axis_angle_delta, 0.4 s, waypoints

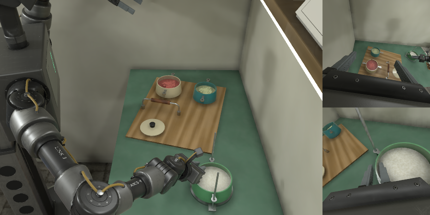R 599 -351 64, 67 43 -61, 48 -87 -8, 18. L 509 292 436, 76 -40 -51, -46 -89 1, 110. Base. Camera 280 -1035 947, 19 75 -63, 97 -26 -1

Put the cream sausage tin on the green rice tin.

right position: 0.0 1.4 5.0; rotation: 0.23 0.63 0.74 0.4
left position: 0.0 0.0 0.0
base: 0.0 0.0 0.0
